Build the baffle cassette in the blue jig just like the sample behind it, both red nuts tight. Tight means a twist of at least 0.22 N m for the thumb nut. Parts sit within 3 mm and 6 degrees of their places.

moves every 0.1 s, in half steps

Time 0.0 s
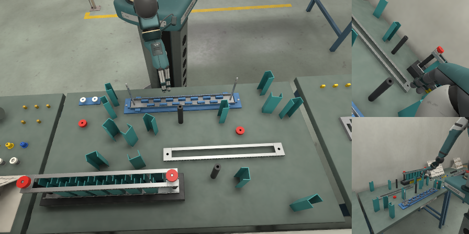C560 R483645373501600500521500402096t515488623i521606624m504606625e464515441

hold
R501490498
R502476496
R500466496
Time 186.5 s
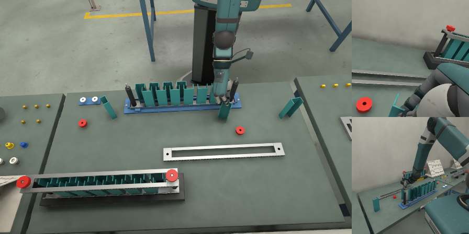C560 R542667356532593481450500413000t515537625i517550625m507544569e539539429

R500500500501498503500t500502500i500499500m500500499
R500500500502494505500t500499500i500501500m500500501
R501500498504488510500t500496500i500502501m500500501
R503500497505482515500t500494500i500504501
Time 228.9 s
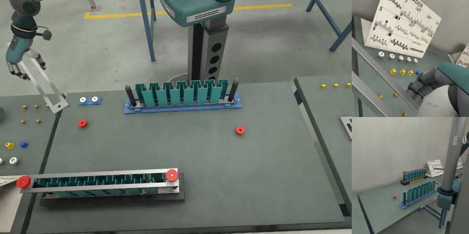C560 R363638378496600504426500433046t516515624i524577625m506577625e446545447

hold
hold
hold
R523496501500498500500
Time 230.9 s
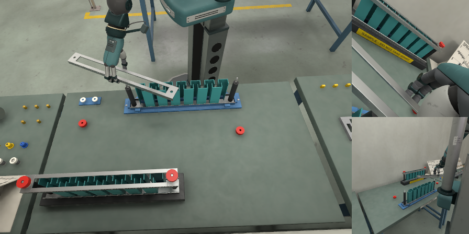C560 R445644377495600503460501408046t516515624i524577625m506577625e480522452

R617504495501476498500t499521496
R617506495501476498500
R617504495501474498500
R616504497501474498500
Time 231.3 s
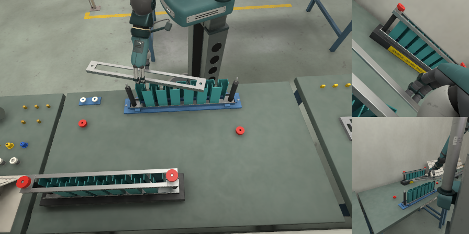C560 R467646377495600502477501403046t515515624i524577625m506577625e488520452

R616504497501474498500
R614504496501474498500
R608504496500474500500
R592504498498478499500t502521496
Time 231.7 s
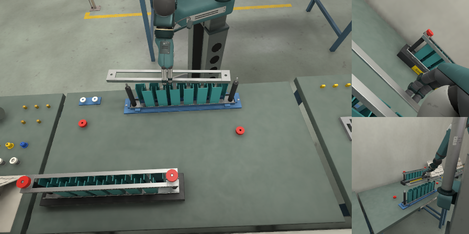C560 R489648376494600502496502400046t514515624i524577625m506577625e495520451

R572506498499484497500
R546512500501490498500
R524516499
R509510499
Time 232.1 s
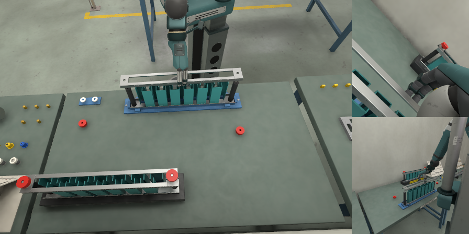C560 R499651376495600501504502400046t515515624i524577625m506577625e498521448

hold
R502496501
hold
R500498500
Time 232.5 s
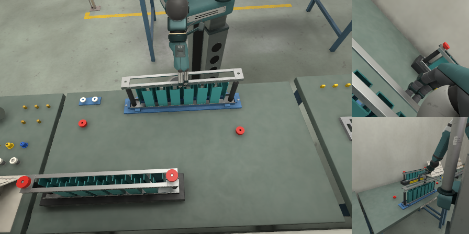C560 R500652376495600501504501400046t515515624i524577625m506577625e499522448

R500504500
R500512500
R500514500
R500514500
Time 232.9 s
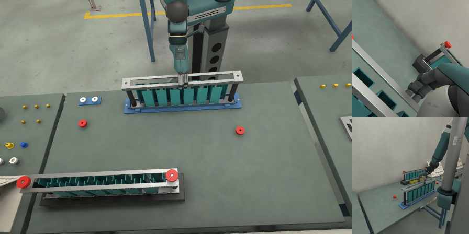C560 R500654376495600501504501400046t515515624i524577625m506577625e499523445

R499514502
R499512502
hold
hold
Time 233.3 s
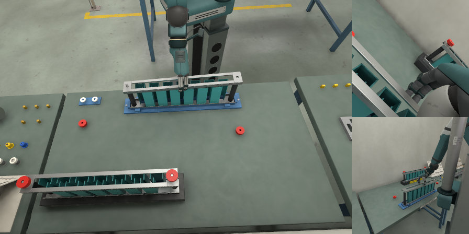C560 R500657376495600501504502400046t515515624i524577625m506577625e498525442

hold
R500492500
R502490501
R502490501
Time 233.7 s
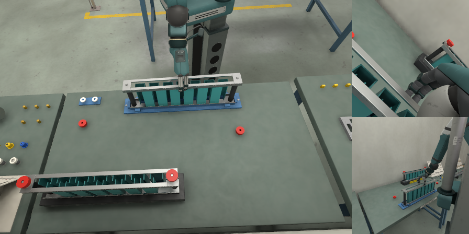C560 R500657376495600501504501400046t515515624i524577625m506577625e498524443

hold
hold
R500502500
R499508502
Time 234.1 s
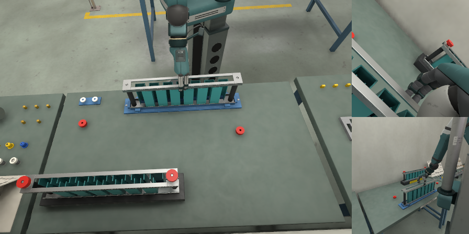C560 R500657376495600501504501400046t515515624i524577625m506577625e498524443

R499510502
R499510502
R496508498
R496506498
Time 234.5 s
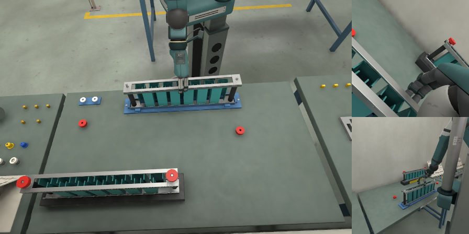C560 R500660376495600501504502400046t515515624i524577625m506577625e498526440

R502500501
R507498505
R507496503
R503496499
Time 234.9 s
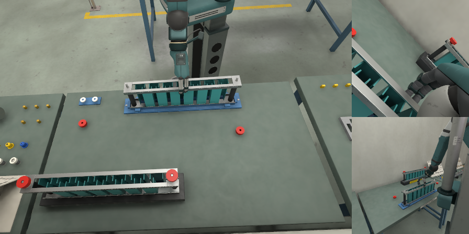C560 R500661376495600501504501400046t515515624i524577625m506577625e498527439

R497496501
R494496504
R495496502500502500500
R498496499
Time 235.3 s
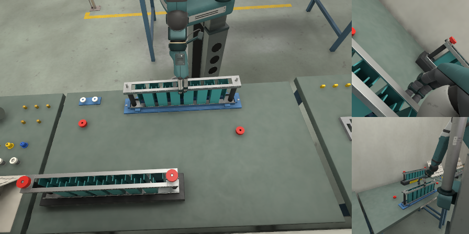C560 R499661376495600501503501400046t516515624i524577625m506577625e498527439

R504498502500500500500
R507498505500498500500
R506496502
R503496499
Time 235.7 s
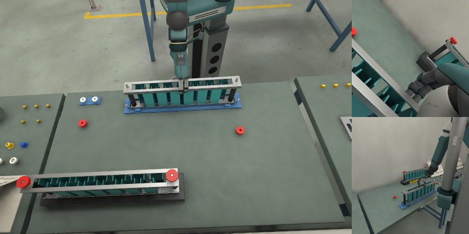C560 R500661376495600501504502400046t515515624i524577625m506577625e498527439

R500496500
R497498503t502521496
hold
R499498502
